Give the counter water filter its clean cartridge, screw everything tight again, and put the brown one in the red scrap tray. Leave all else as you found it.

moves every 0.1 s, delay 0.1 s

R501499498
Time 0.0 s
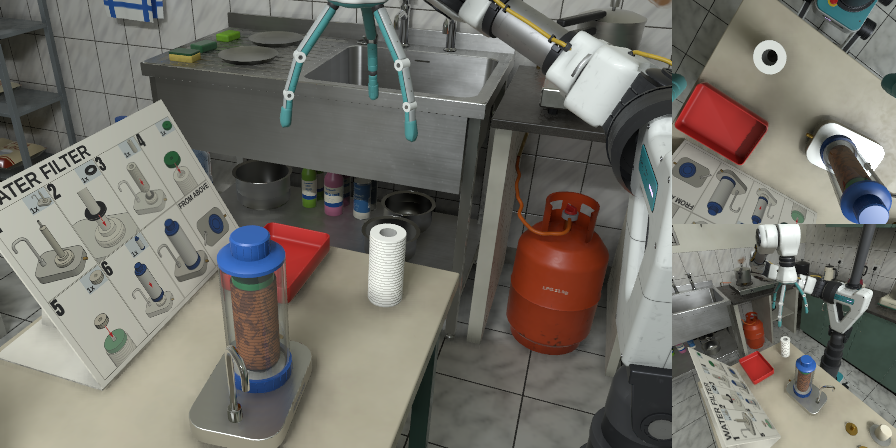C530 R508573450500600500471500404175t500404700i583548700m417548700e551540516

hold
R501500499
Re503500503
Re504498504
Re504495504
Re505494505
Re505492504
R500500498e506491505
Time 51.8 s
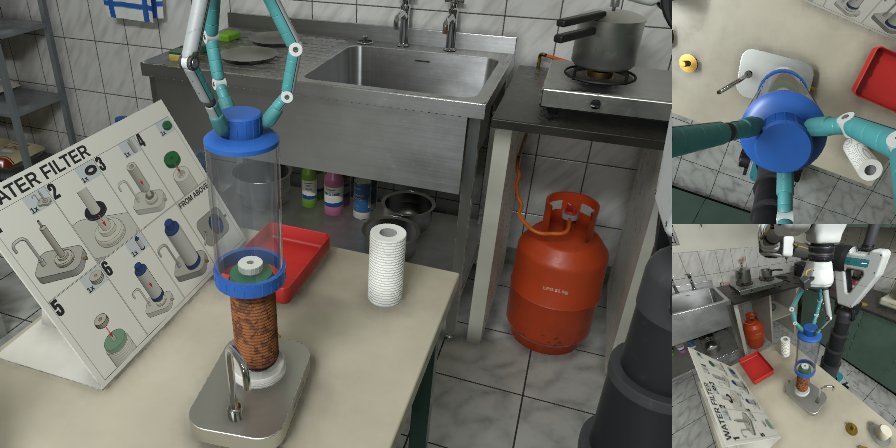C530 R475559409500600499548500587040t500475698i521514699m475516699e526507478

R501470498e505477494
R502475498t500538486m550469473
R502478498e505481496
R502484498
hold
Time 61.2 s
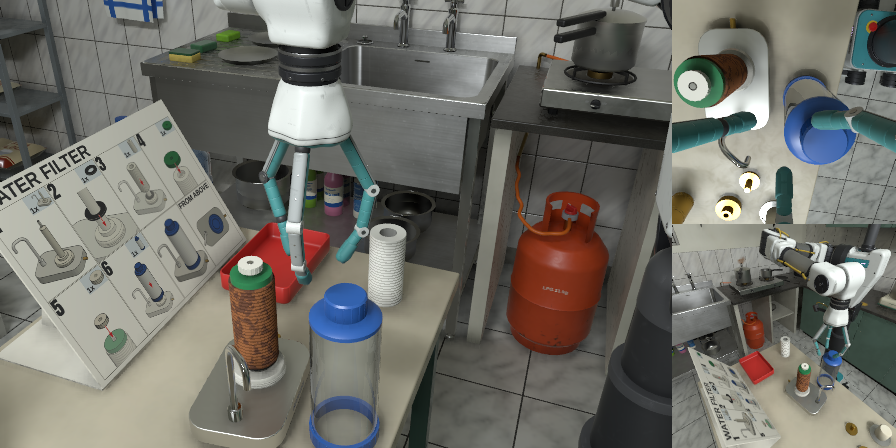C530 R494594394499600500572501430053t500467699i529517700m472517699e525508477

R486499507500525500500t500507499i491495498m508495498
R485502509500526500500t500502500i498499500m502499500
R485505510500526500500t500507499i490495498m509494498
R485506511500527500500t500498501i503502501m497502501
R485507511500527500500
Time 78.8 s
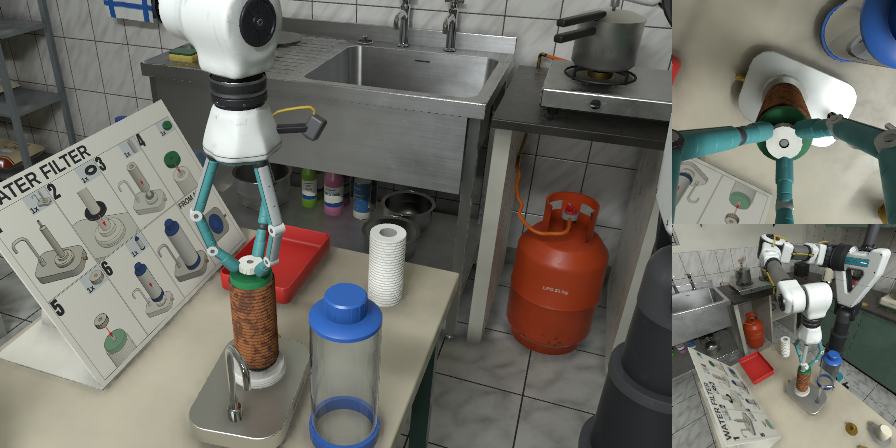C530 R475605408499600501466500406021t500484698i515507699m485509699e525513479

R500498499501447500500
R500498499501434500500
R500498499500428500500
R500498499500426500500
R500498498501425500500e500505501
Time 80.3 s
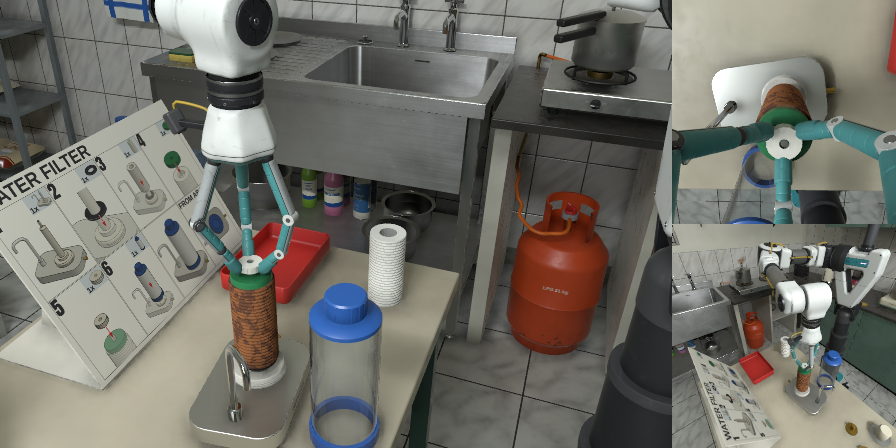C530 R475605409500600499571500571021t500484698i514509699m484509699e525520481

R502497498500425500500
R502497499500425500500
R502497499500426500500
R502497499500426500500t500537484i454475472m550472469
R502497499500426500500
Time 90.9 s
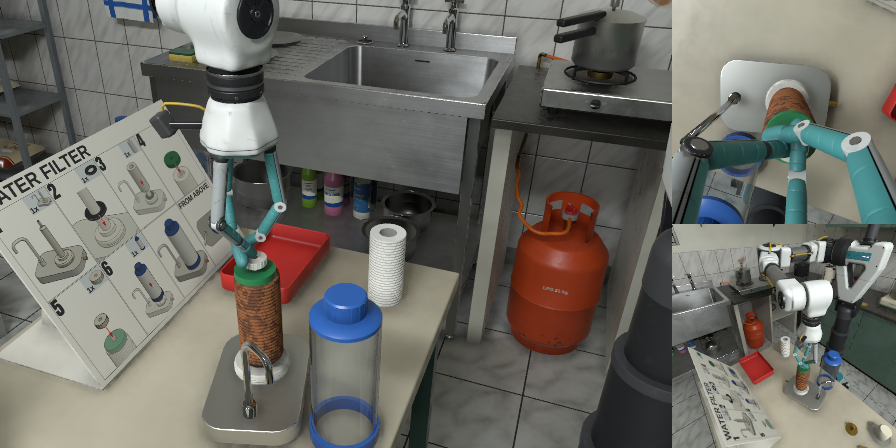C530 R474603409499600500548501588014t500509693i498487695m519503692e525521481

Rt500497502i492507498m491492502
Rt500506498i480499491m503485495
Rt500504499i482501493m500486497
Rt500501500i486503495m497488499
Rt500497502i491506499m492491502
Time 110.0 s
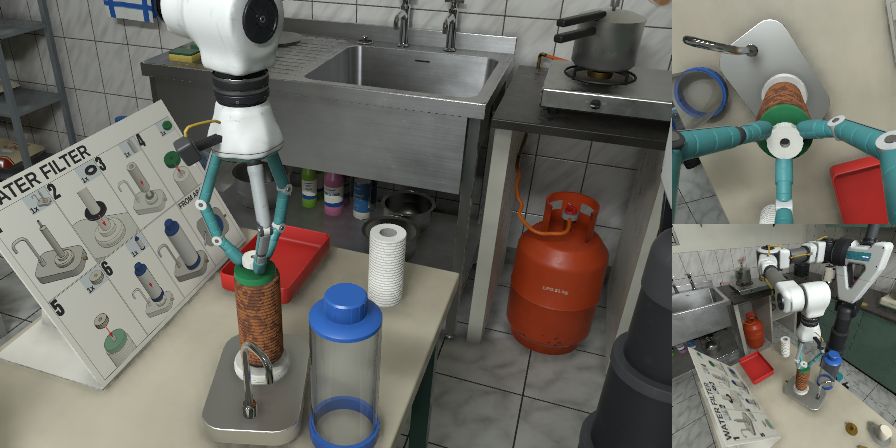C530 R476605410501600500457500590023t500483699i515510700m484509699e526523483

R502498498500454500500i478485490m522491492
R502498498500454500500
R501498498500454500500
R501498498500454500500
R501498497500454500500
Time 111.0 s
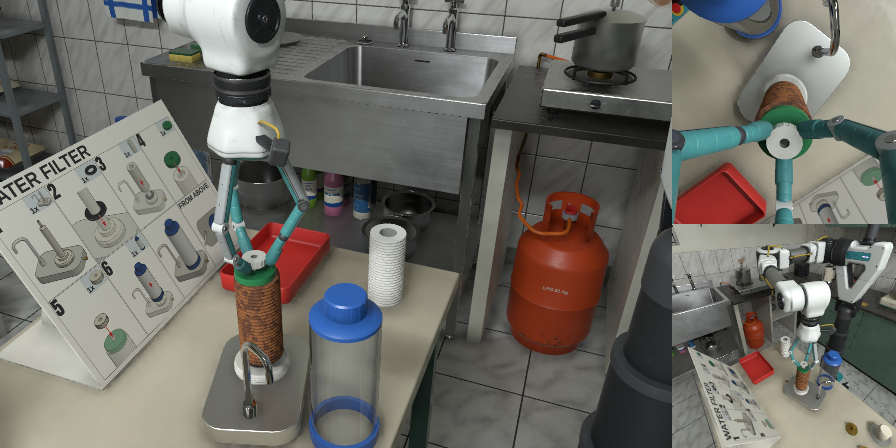C530 R476605410500600501400500491023t500483699i515509699m484509699e526524483

hold
Rm523492491
hold
hold
R502498497500500500500
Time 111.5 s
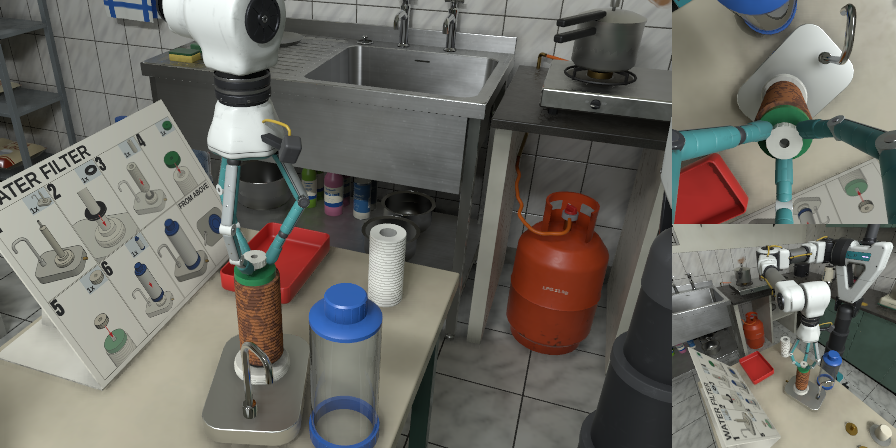C530 R476605410500600501402500480023t500483699i515509699m484509699e526524483

hold
hold
R501499498
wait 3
Rt500512496i482487492m520493493
R501498498t500505498i492495497m508497497
R502497498t500499500i500501500m499500500
Rt500499500i501501500m499501500
Rt500499500i502501500m499501500
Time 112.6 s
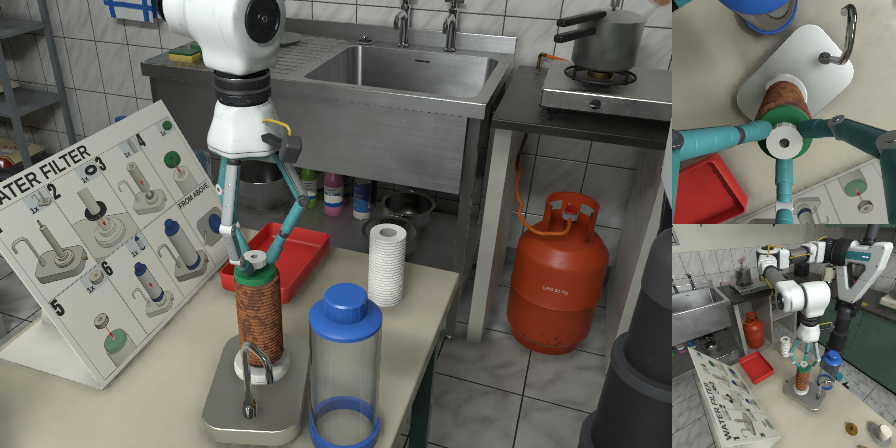C530 R476605410500600501402500480025t500482699i516510700m483510699e526524483

Rt500498500m499501500
R501499499t500496500i504502500m497502500
Rt500495501i505502500m497502500
Ri504502500
Rt500498500
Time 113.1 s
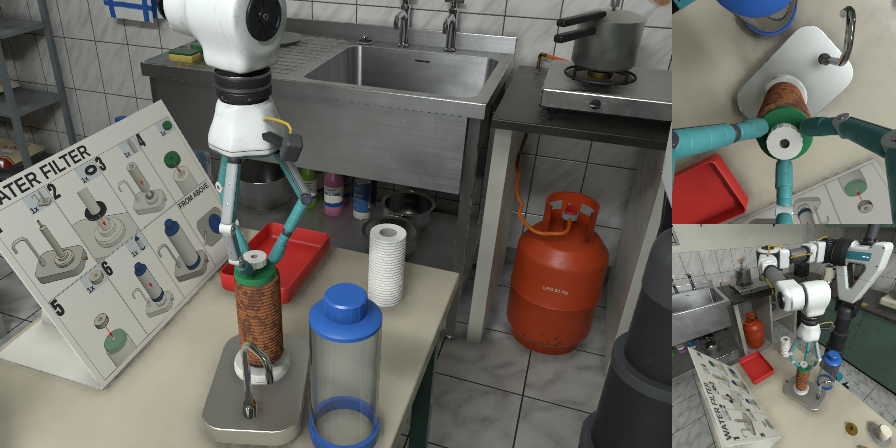C530 R476604410500600501402500480034t500477699i520512700m479512700e526523483

R501499499500501500500
R501499499500518500500
R501499499500540500500
R501499499500560500500
R500499499500571500500
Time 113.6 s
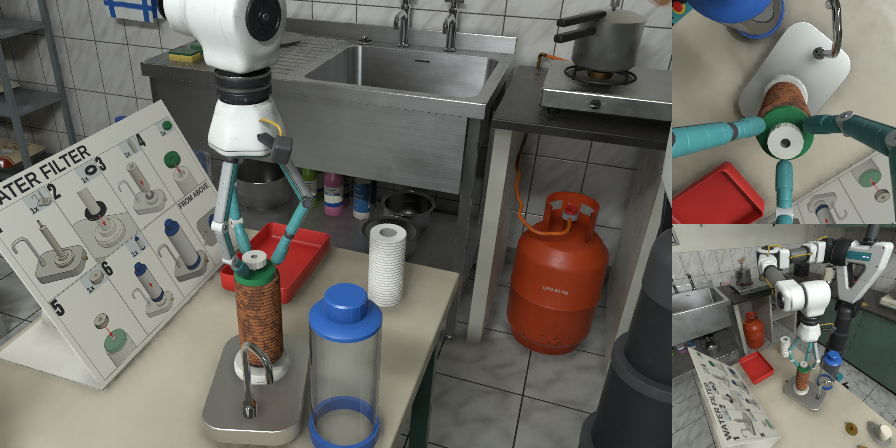C530 R476605410500600501400500502038t500475699i522513700m478513700e526524484

R500499498500575500500
R500499498500576500500
R500499498500576500500
R501499499500576500500
R501499499500576500500
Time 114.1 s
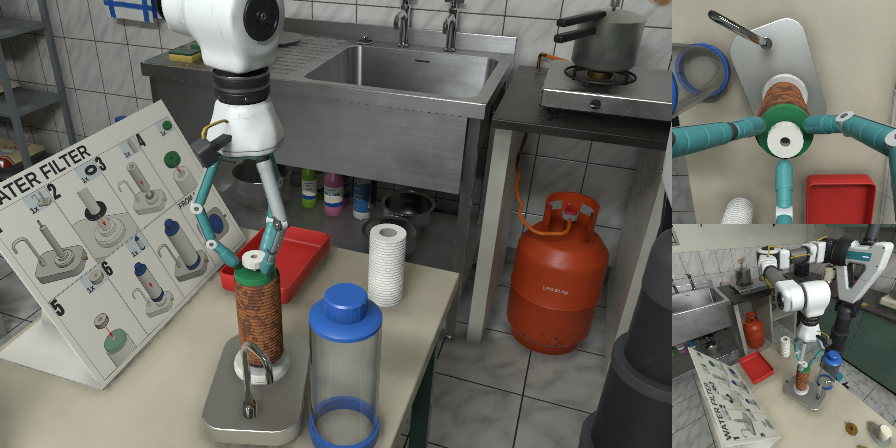C530 R476604410501600500447501585038t500475699i522513700m478513700e526524483

R501499499500577500500
R501499498500577500500
R501499498500577500500
R501499499501576500500
R501500499501576500500
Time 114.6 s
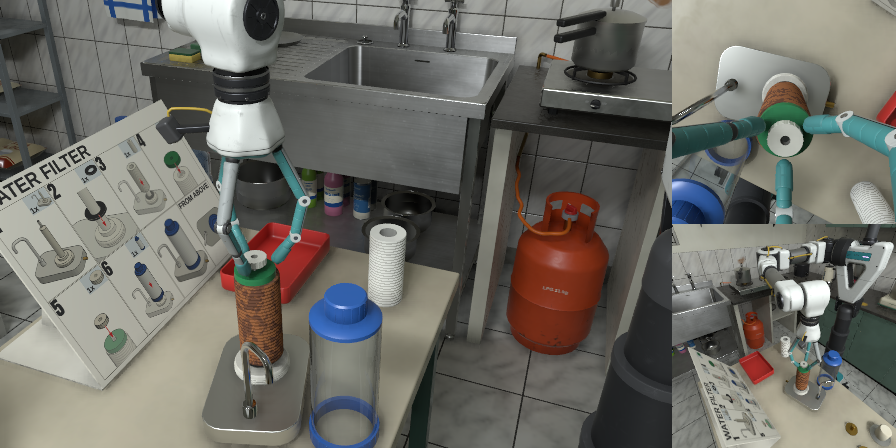C530 R476604410500600499545501590038t500475699i522513700m478513700e526524484

R501500499501576500500
R501499498500577500500
R500499499500577500500
R500498499500577500500
R501499499501576500500
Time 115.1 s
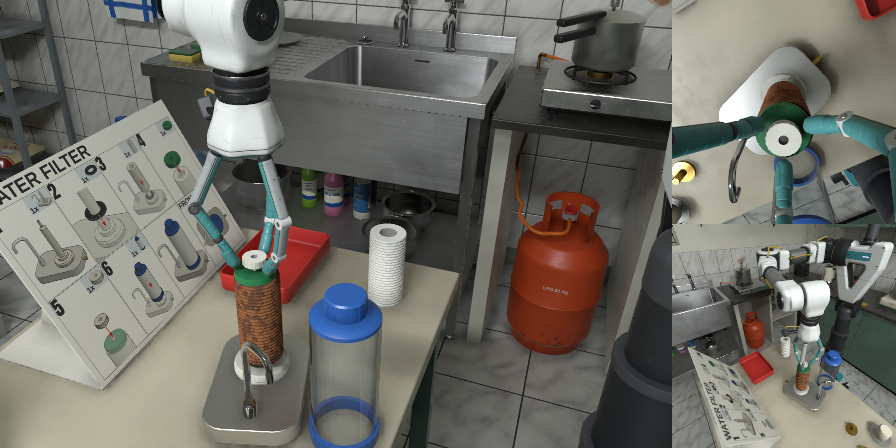C530 R476605410500600499600500509038t500475699i522513700m478513700e526525484

R501499499501576500500
R501499498501576500500
R501499498500577500500
R501499498500577500500
R501499499500575500500
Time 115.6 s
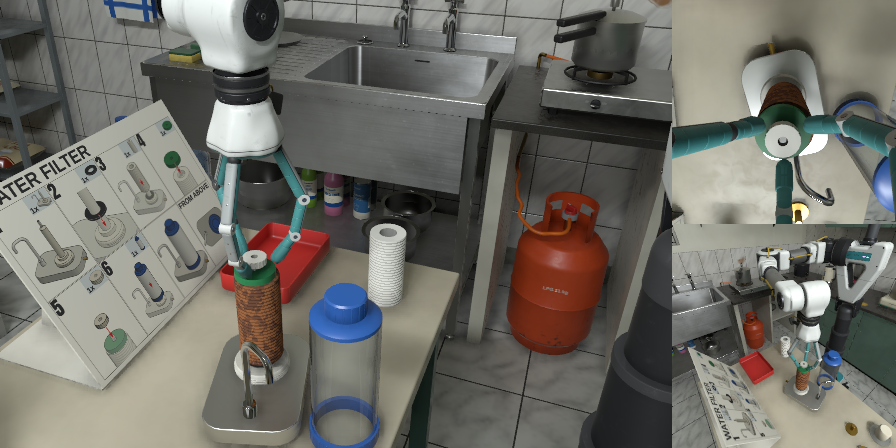C530 R476605410500600500560500420038t500475699i522513700m478513700e526525483

R501499499500558500500
R501499499500536500500
hold
Rt500501500i498499500m502499500
Rt500504500i495497500m505497500
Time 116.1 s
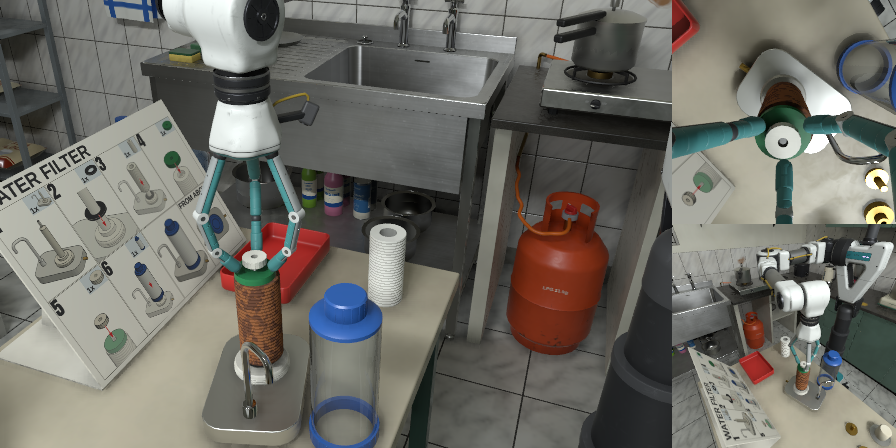C530 R476605410500600500503500400038t500475699i522513700m478513700e526526484

hold
Rt500504500i495497500m505497500
Rt500504500i495497500m505497500
Rt500504500i495497500m501499500
Rt500501500i498499499m503498499
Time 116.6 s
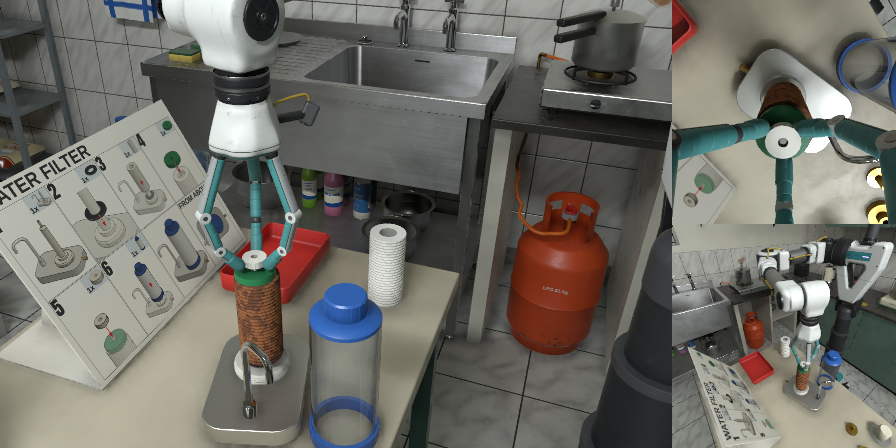C530 R476605410500600500503500400026t500480700i516509700m483510700e526526484

Rt500507498i491494496m511494496
Rt500511496i485491494m517490494
Rt500512496m517490494
Rm516491494
hold
Rt500510497
Ri486493495
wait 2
R501499498500495500500
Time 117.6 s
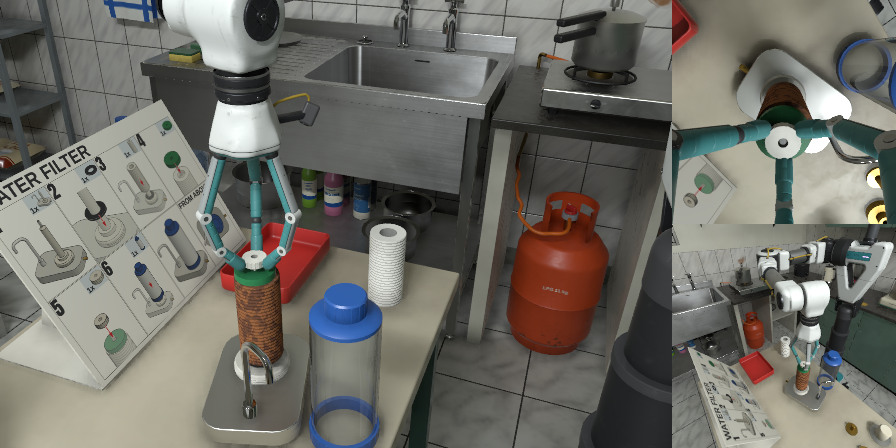C530 R476605410500600500503500400023t500481699i515508699m484510700e526526484

R501498498500482500500
R501498498500468500500
R501498498500458500500
R501498498500454501500
R501498498500452501500
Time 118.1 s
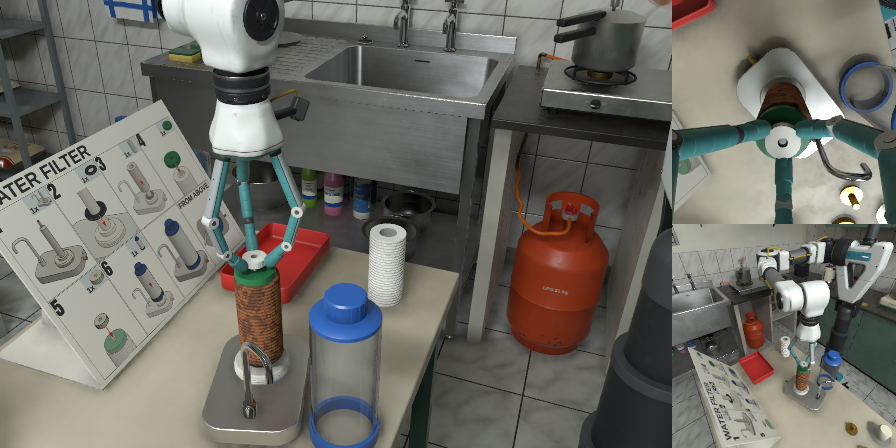C530 R476605410500600500534500406023t500481699i514508699m484509700e526526484

R501498498500452501500t500512496i484493494m517491493
R501498498501452500500t500513495i482491493m519490492
R501498498501452500500t500515495i480490492m521488492
R501498498501452500500t500516495i479490492m522488491
R501497498500452500500
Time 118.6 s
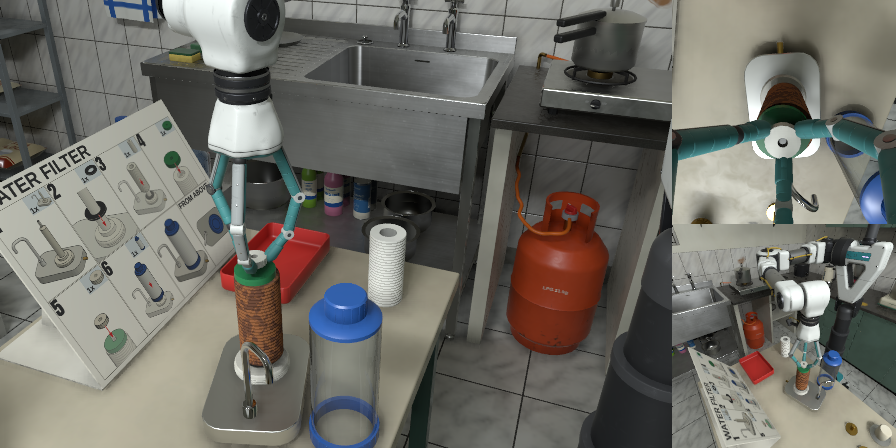C530 R476605410499600500583500445023t500481698i514508699m484509699e526526484

R501497498500452500500
R501497498500451500500
R501497497500451500500
R501497497500451500500
R502498497500452500500
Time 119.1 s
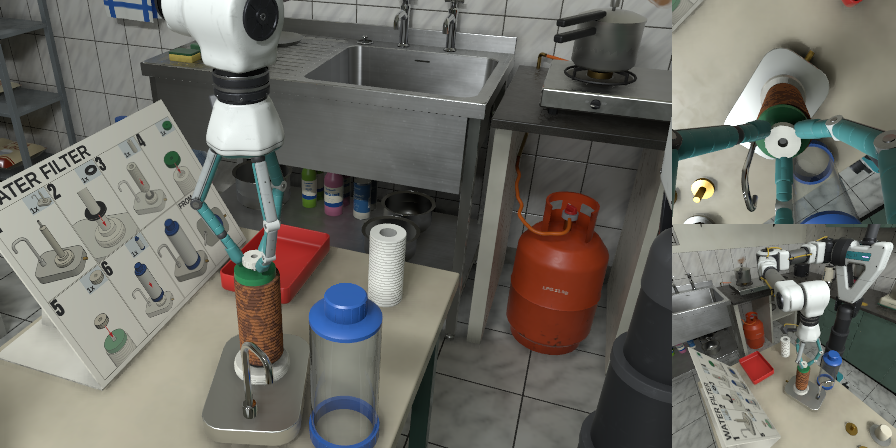C530 R476604410500600500600500506023t500481698i515508699m484509699e526525483

R502498497500452500500
R502498497500452500500
R501498497500452500500
R501498497500452500500
R502498497500452500500
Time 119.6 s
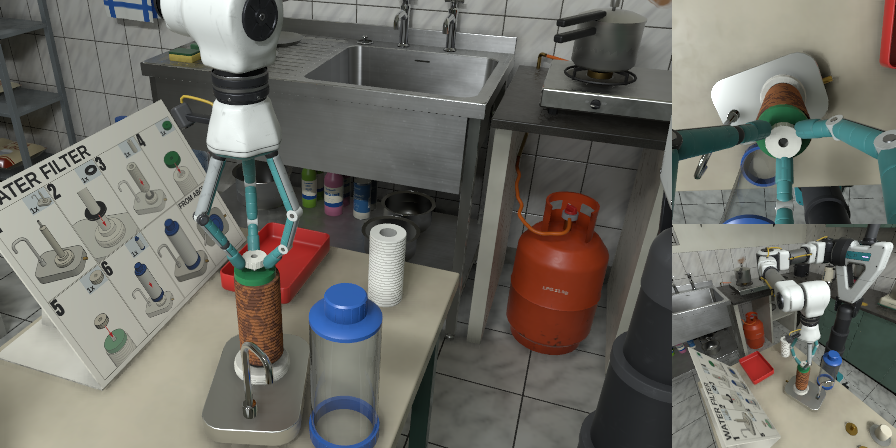C530 R476604410500600500577500564023t500482698i515508699m484510699e526525483

R502498498500451500500
R502498498500451500500t500514495i478490491m521486491
R502498498500451500500
R502498498500452500500
R502498497500452500500
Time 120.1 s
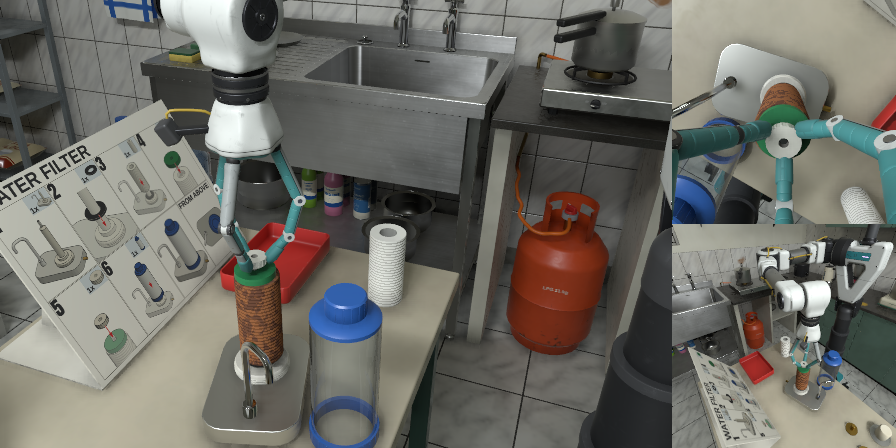C530 R476604410500600500522500598023t500482698i514509699m484510699e526525483

R502499497500452500500
R502499498500452500500
R502499498500452499500
R502499498500452499500
R502499498500452499500
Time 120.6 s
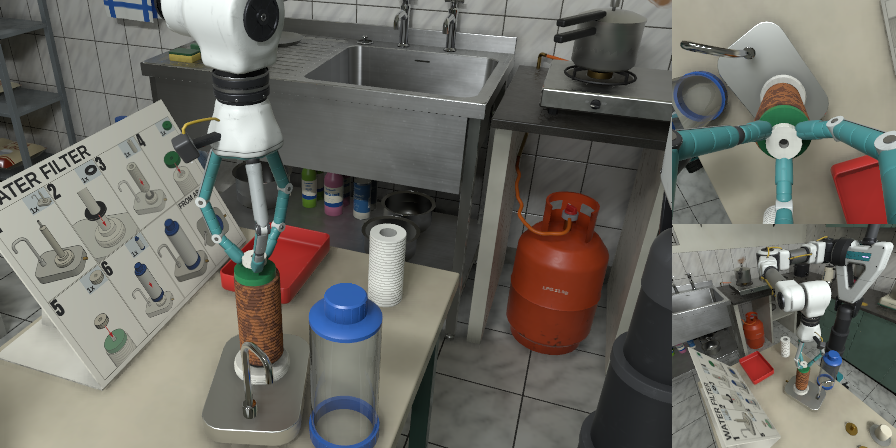C530 R476604410500600500460500591023t500482698i514509699m484510699e526525483

R503498498500452500500
R503498499500451500500
R502498499500451500500
R502498499500452500500
R502497499500452500500
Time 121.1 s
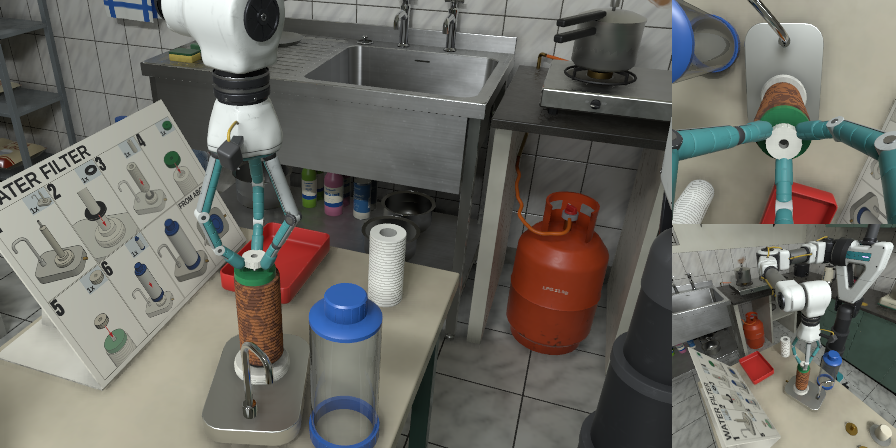C530 R476604410500600500413500549023t500482698i514509699m483510700e526525483

R502497499500452500500t500513496m523488491
R502497499500452499500
R502497499500457499500
R501498499500470500500
hold
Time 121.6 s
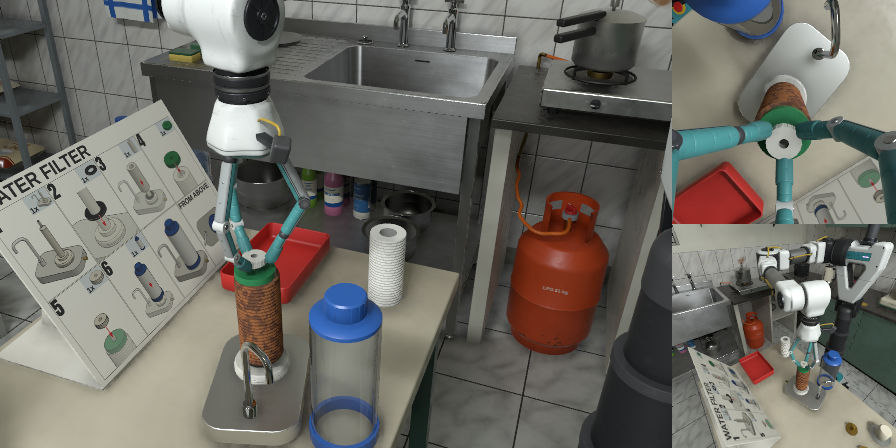C530 R476604410500600500400500494023t500482698i514509699m483510700e526525483

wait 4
Rt500509498i484493494m518491494
hold
Rt500508498i485493494
hold
hold
R502500499t500505499i491496497m511494497
R502502499500503500500t500501500i498499500m502499500
R502502499500522500500t500499500i501500500m499500500
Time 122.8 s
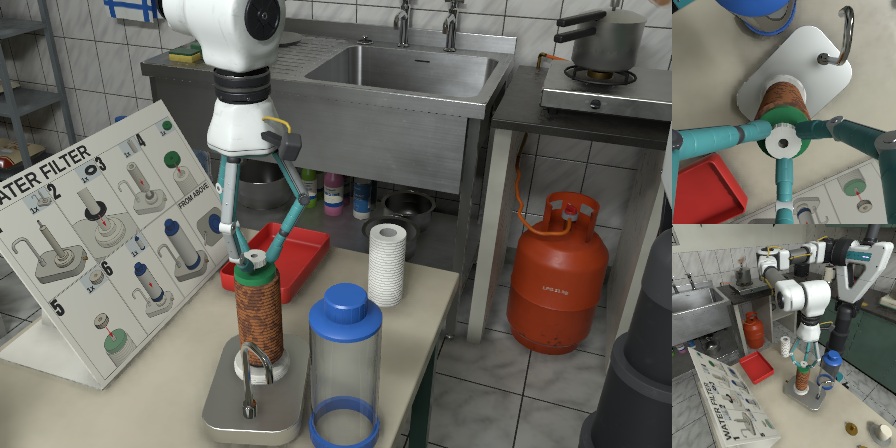C530 R476604410500600500402500480023t500481699i514509699m483510700e526525484

R502502499500544500500t500498500i501501500m499501500
R501502499500563499500t500498500i501501500m498500500
R501501499500572499500t500497500i501502500m498501500
R501499499500575500500t500496500i504504499m496501499
R501499498500576500500i505504499
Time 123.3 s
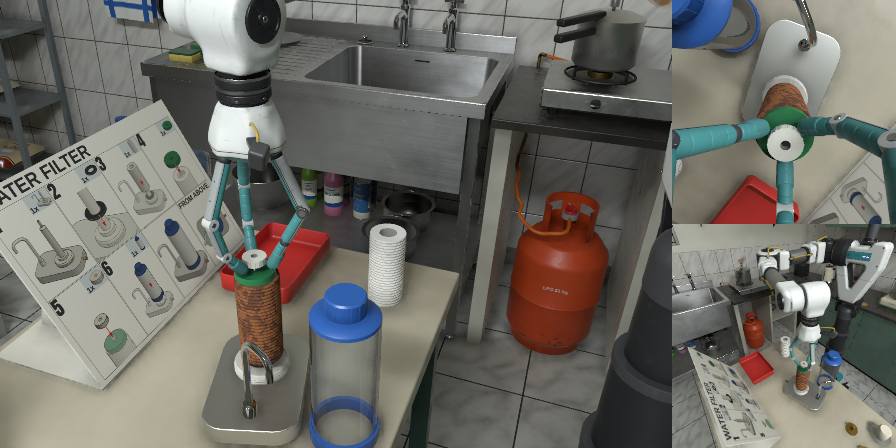C530 R476605410501600500406501534030t500479699i518510700m481512700e526526484

R501498498500576500500i504502500
R501499498500577500500
R501499498500577500500
R501499498501577500500t500499500m501500500
R501498499501576500500
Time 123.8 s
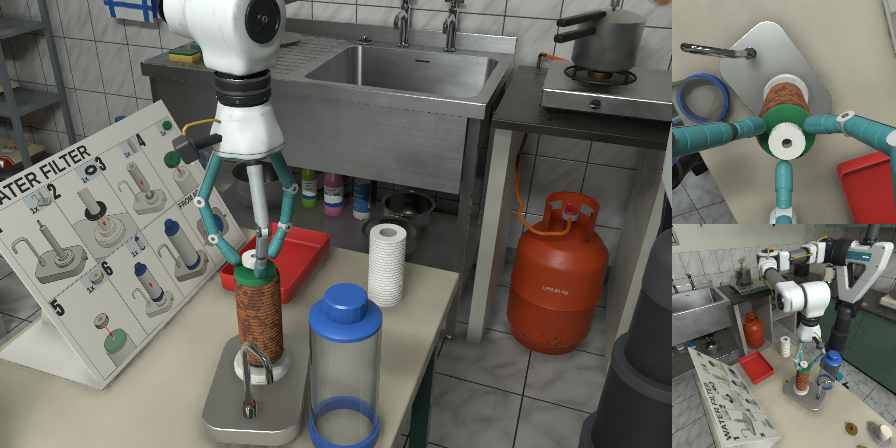C530 R477605410501600499479501598038t500476699i522513700m478513699e526526484

R500498499501576500500
R500499499500576500500
R500499499500577500500
R501500498500577500500
R501500498500577500500
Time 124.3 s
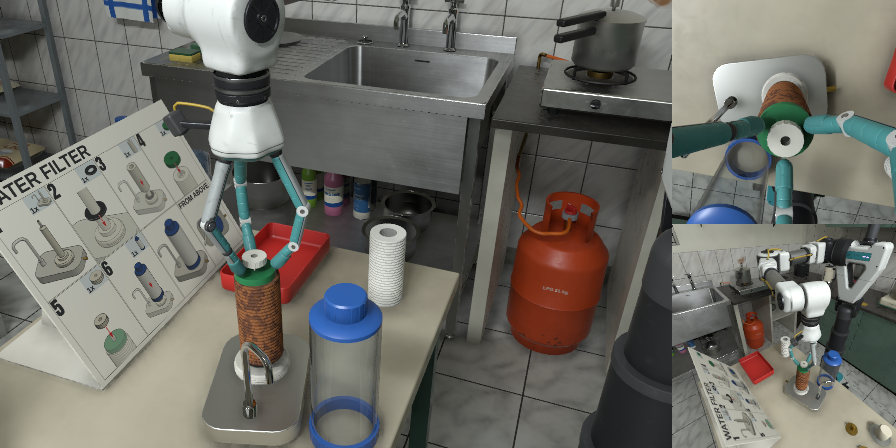C530 R477605410500600499572500570038t500475699i522513700m478513699e526527483

R501500498500576500500
R500499498500576500500
R500498499501576500500
R500498499501577500500
R501499498501577500500
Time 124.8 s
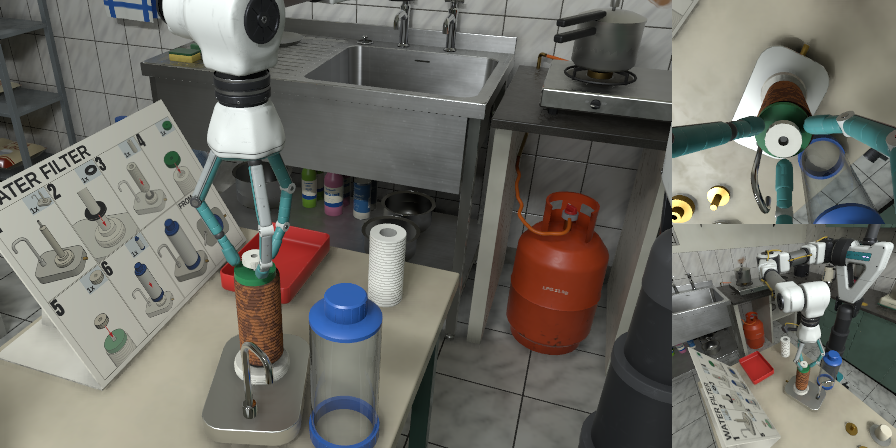C530 R476605410500600499599500485038t500475699i522513700m478513699e526528483

R501500498500577500500
R501500499500576500500
R501499499500573500500
R500499499500554500500
R501499499500532500500
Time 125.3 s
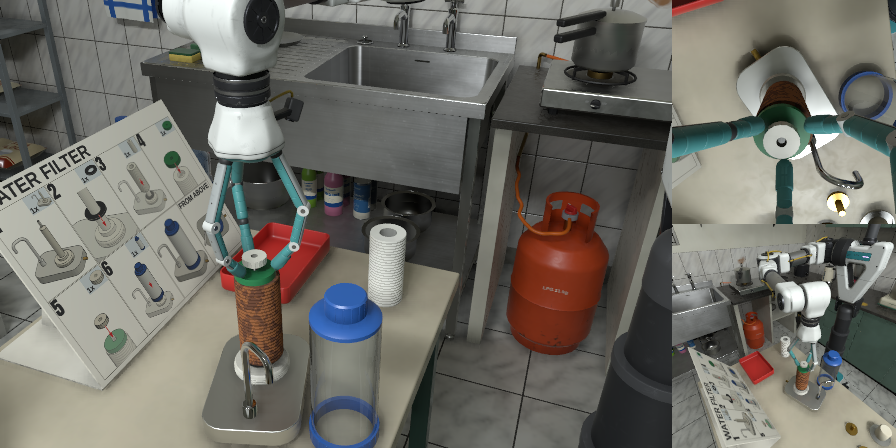C530 R476605409499600500539500408038t500475699i522513700m478513699e526529483

hold
Rt500502500i498498500m502499500
Rt500504500i496497500m504497500
Ri496497500
Rt500504500i496498500m504497500
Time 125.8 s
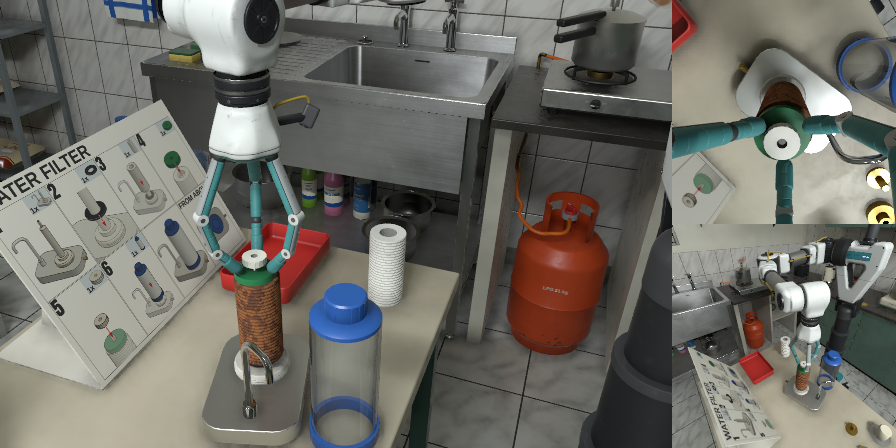C530 R476605410500600500503500400034t500477699i521512700m480512699e526530483

Rt500504500i496498500m504498500
Ri496498500m504498500
Rt500498500i496498500m500501500
Rt500503499i496497498m504497498
Rt500510497i488493495m512493495
Rt500513496i485492494m516491494
hold
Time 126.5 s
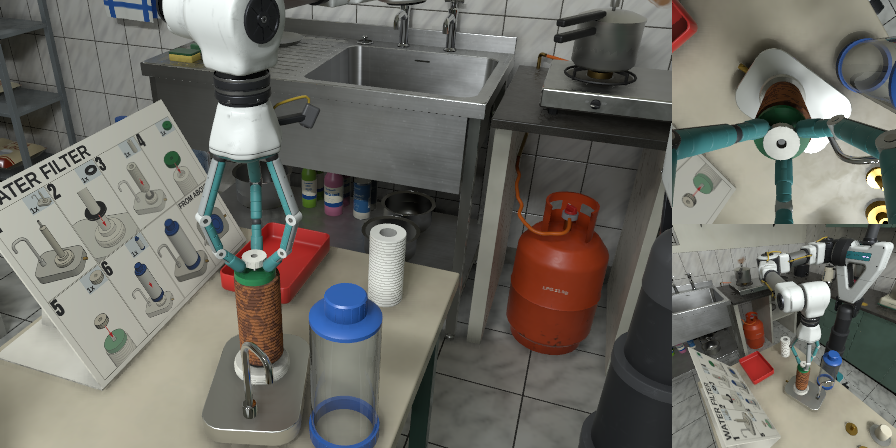C530 R476605410500600500503500400024t500480699i515508699m484509699e526530483

R500499498
Rt500510497
hold
Rt500511497i484492494m515491495
Rt500513496i482491493m517490493
Rt500514496i480490493m519489493
R500499498500498500500t500515495i479490492m520488492
R501498498500486500500e499479500
R501498499500472500500
R501498499500460501500
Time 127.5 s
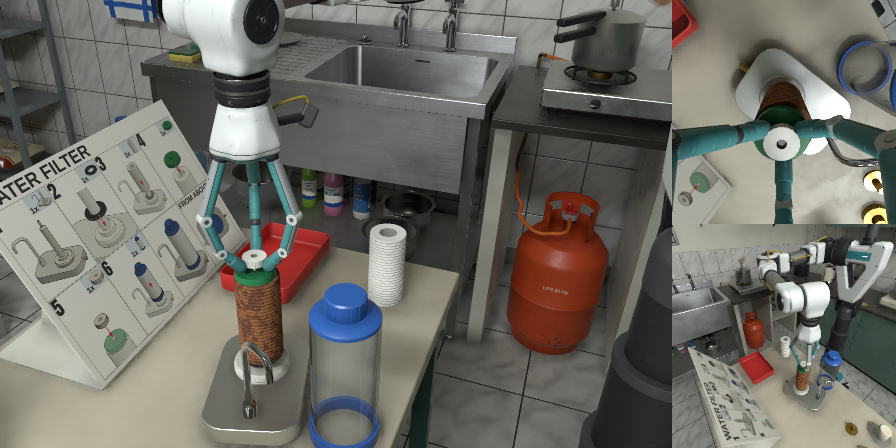C530 R476605410500600500506500400023t500481698i514508699m484509699e526529483

R501499499500455500500
R500498499500452500500
R500498499500452500500
R500498498500452500500m522489492
R500498497500452501500
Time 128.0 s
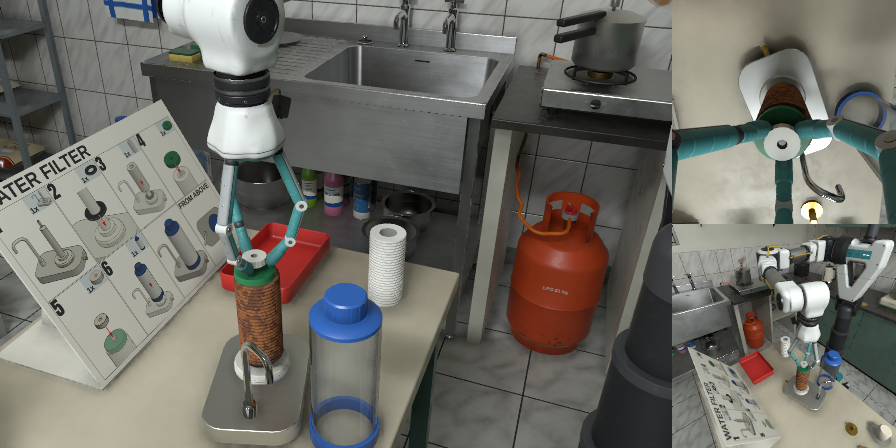C530 R476605410500600500564500423023t500481698i515508699m485509699e526524483

R500499498500452501500
R500499498500452501500
R501499498500452500500i478492492m520487492
R501499497501452500500
R501499497501451500500
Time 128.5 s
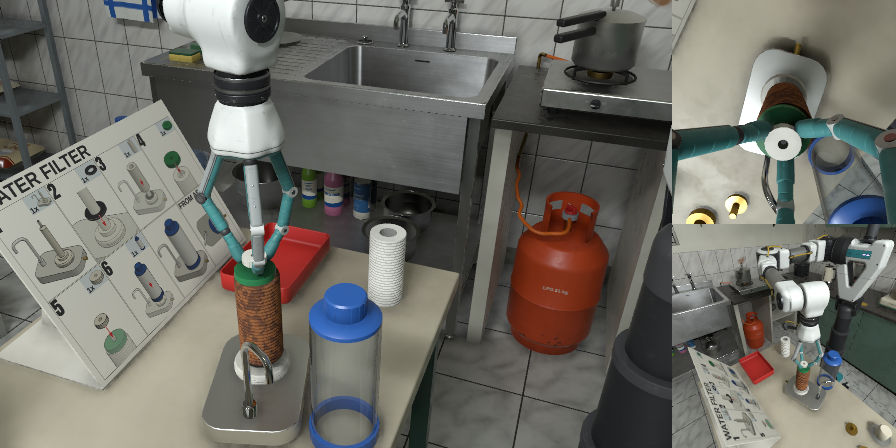C530 R476605410499600499597500476023t500482698i515508699m485510699e526524483

R501499497500451500500
R501499497500451500500
R502499497500452500500
R502499496500452500500
R502499496500452500500
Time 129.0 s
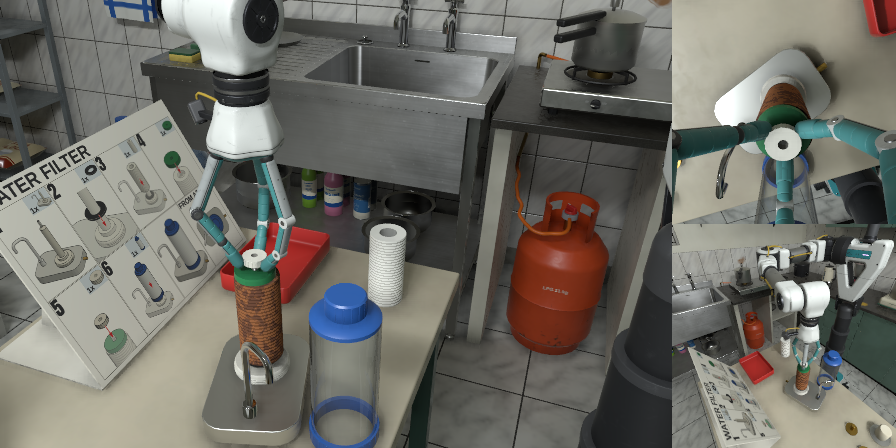C530 R476605410500600500592500540023t500482698i515509699m485510699e526524483

R501499496500452500500
R501499496500452500500
R502499497500452500500
R502499497500452500500
R502499497500451500500
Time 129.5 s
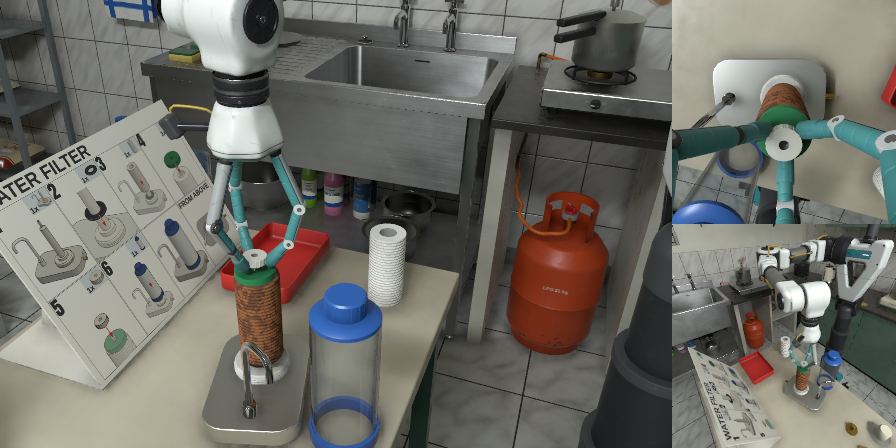C530 R476605410500600500555500583023t500483698i515509699m485510699e526524483

R502498497500451500500
R502498497500451499500
R502498497500452499500t500512497i478491492
R503499497500452499500
R503499497500452500500
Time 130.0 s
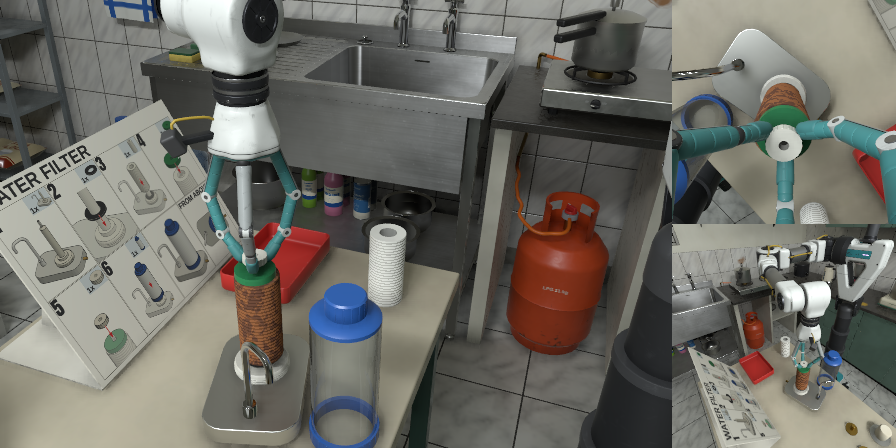C530 R476605410500600500494500600023t500483698i514510699m484510699e526524483

R503499498500452500500
R503499498500452500500
R503499498500452499500
R502498498500452499500
R502498498500452499500m522487491
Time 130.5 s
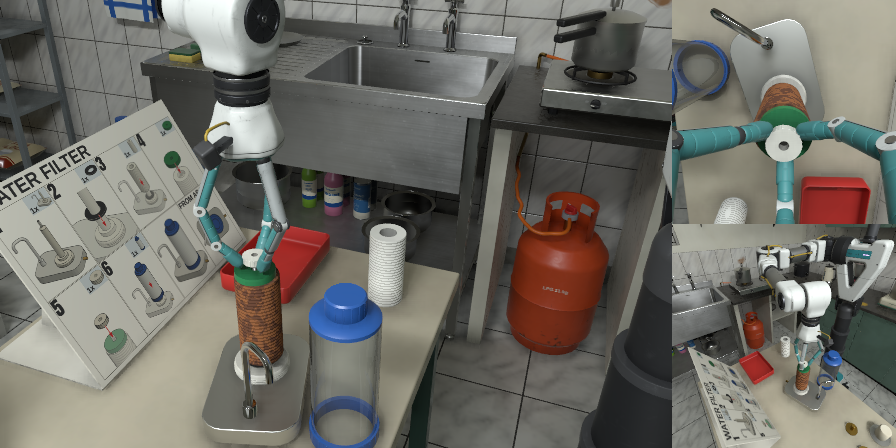C530 R476605410500600500435500576023t500483698i514510699m484510699e526523483

R502498498500452500500
R502499498500452500500
R501499498500452500500
R501499498500452500500m523488491
R501499498500454500500
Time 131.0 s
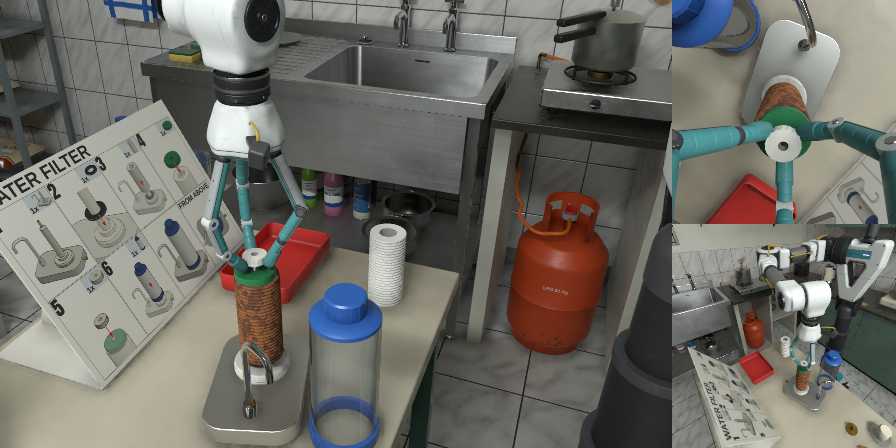C530 R476605410500600500401500516023t500483698i513510699m483510699e526523483

R501499499500466500500
R501499499500480500500
Rm524489490
hold
hold
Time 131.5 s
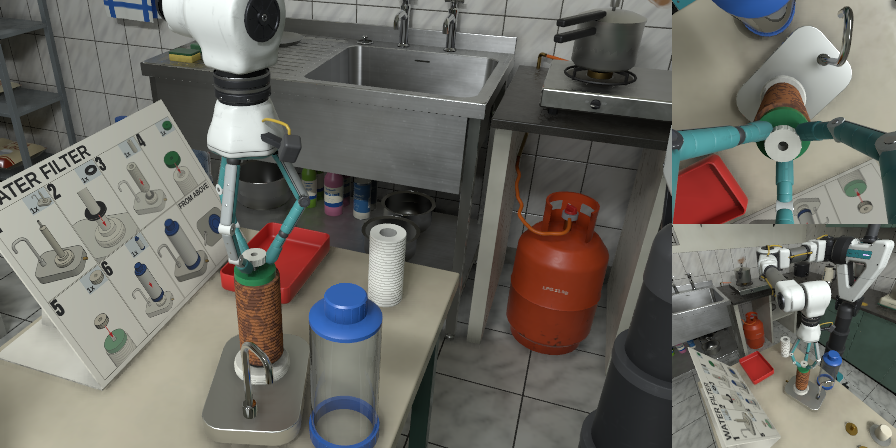C530 R476605410500600500402500480023t500483698i514510699m484510699e526523483

hold
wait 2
R501497498
R501496498
R501494498
R501494498
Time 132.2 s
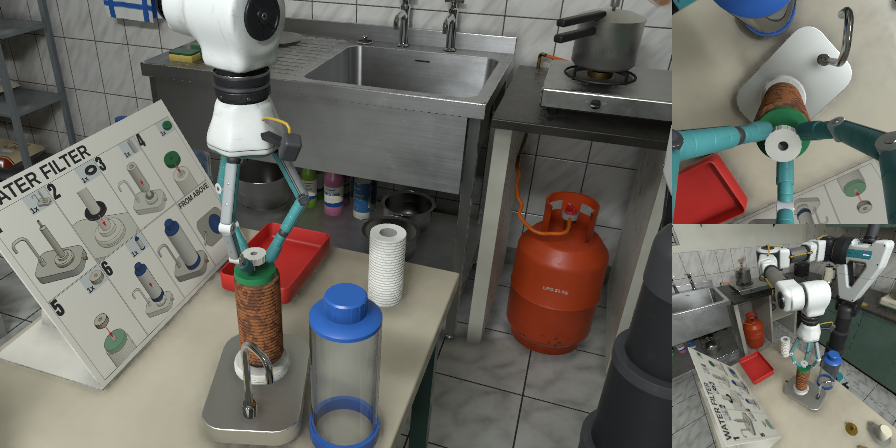C530 R476604410500600500402500480023t500483698i514510699m484510699e526523483

R501494498
R501494499
R501494499
R501494499
R501494499
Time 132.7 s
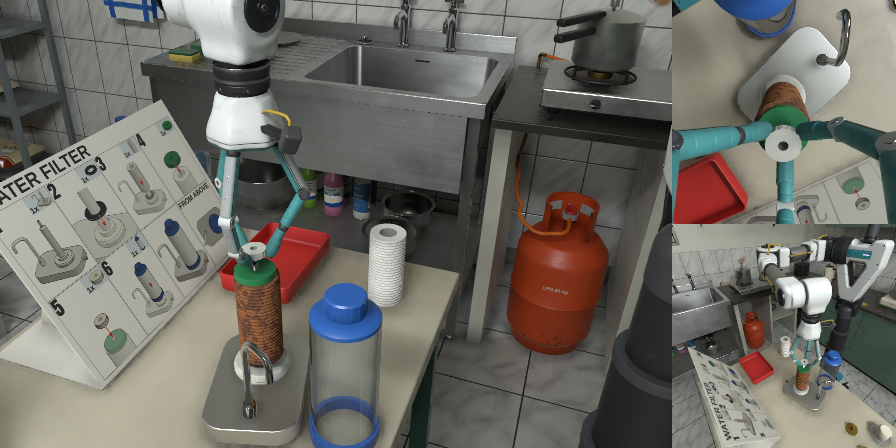C530 R476602410500600500402500480023t500483698i514510699m484510699e526522483

R501493499
R501492499m525489490
R501492499
R501492499
R501492499
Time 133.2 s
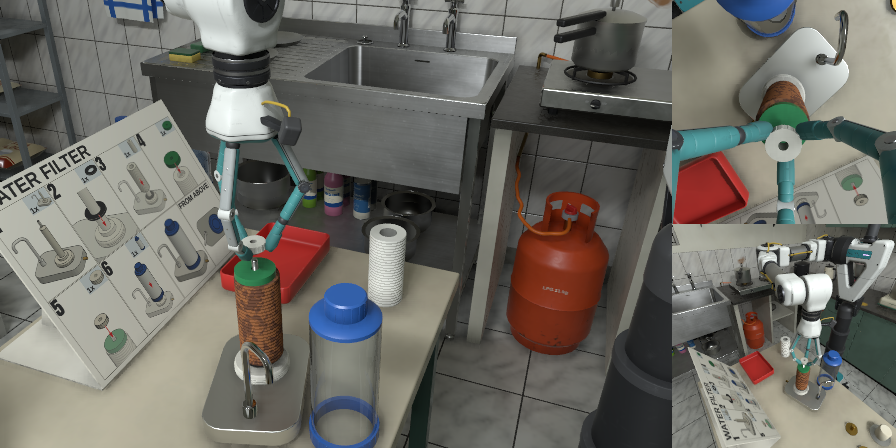C530 R476600410500600500402500480023t500483698i514509699m484511699e526521483

R501491498
hold
R501495498
hold
hold
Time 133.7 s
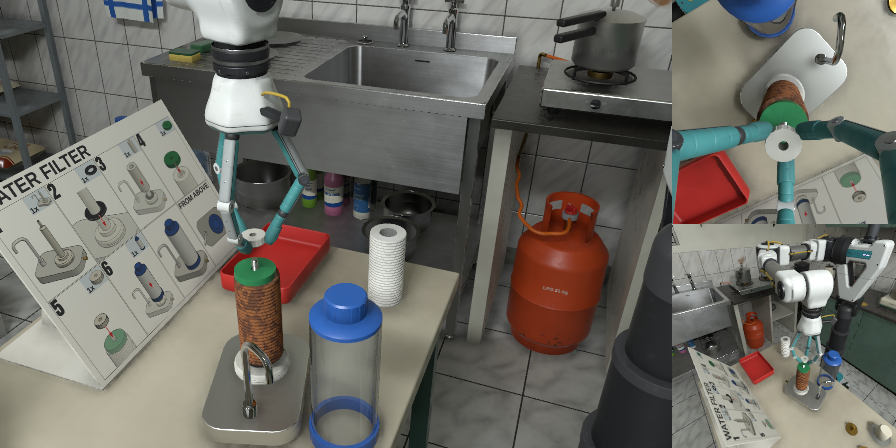C530 R476598410500600500402500480023t500483698i514509699m484511699e526520483

Ri479492492
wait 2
R509499504500503500500
R517500509500506500500
R524500514500509500500
R527501517500510500500
